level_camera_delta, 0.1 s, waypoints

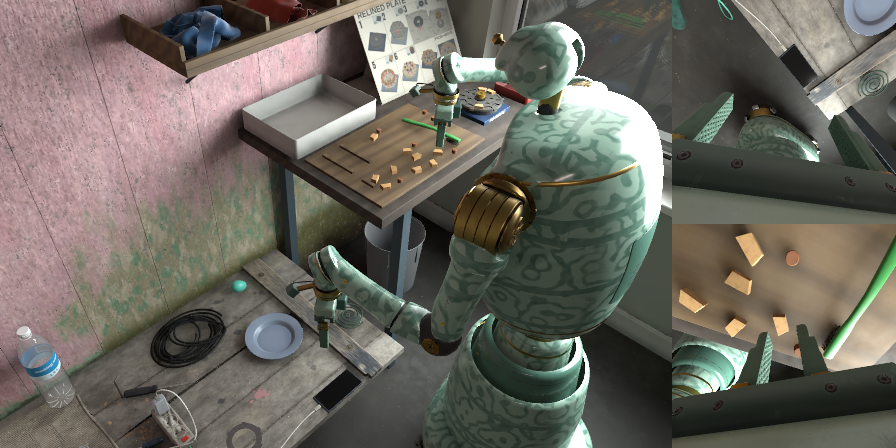R 291 867 1357, 1 100 0, 18 0 98, 30. L -23 1116 896, 0 100 0, 16 0 99, 110. Base. Camera 1746, 0 66 75, 100 0 0

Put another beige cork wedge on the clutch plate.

R499506498500501501500 L500500500 B500500500
